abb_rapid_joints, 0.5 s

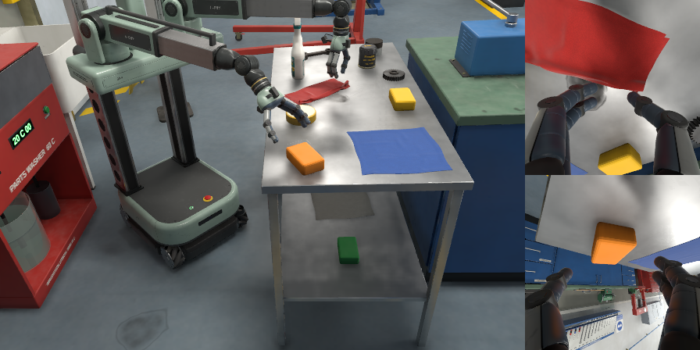R joints -16 84 214 -18 -38 -65, 838 6 894, 74 1 -67, -1 100 0, 116, tips 0 -67 145, 12 66 147, -12 66 147. L joints 29 90 243 3 -91 -114, 633 481 880, 2 -5 -100, -9 99 -5, 42, tips 0 30 145, 12 -29 147, -12 -30 146. Torso joints 614. Camera 1688 -818 1553, -63 52 -57, 67 74 -6
T_ROB_R: MoveAbsJ [-15.9,84.0,213.5,-18.0,-38.3,-65.3], vmax, fine, tool0;
T_ROB_R: g_MoveTo 115.8;
T_ROB_R: Set_thumb [0.0,-67.0,145.5];
T_ROB_R: Set_index [11.5,65.9,146.5];
T_ROB_R: Set_middle [-11.5,65.9,146.6];
T_ROB_L: MoveAbsJ [29.2,90.1,242.6,3.1,-90.7,-113.9], vmax, fine, tool0;
T_ROB_L: g_MoveTo 41.9;
T_ROB_L: Set_thumb [0.0,29.8,145.4];
T_ROB_L: Set_index [11.5,-28.7,146.8];
T_ROB_L: Set_middle [-11.5,-29.5,146.5];
Set_torso [614.5];

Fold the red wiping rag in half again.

T_ROB_R: g_MoveTo 115.9;
T_ROB_R: Set_thumb [0.0,-66.7,145.4];
T_ROB_R: Set_index [11.5,66.5,146.2];
T_ROB_R: Set_middle [-11.5,66.4,146.2];
T_ROB_L: MoveAbsJ [26.3,92.5,158.5,0.5,-92.9,-124.2], vmax, fine, tool0;
T_ROB_L: g_MoveTo 37.4;
T_ROB_L: Set_thumb [0.0,28.2,145.0];
T_ROB_L: Set_index [11.5,-26.3,146.3];
T_ROB_L: Set_middle [-11.5,-26.9,146.1];
